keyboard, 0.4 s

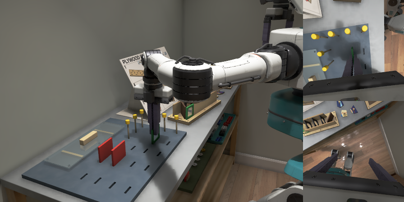R 553 188 1216, 0 100 0, 88 0 48, 128. L 1 425 873, 0 100 0, 90 0 -44, 5. Base. Camera 483, -1 34 94, 100 2 0

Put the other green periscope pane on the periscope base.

L> r25 x5
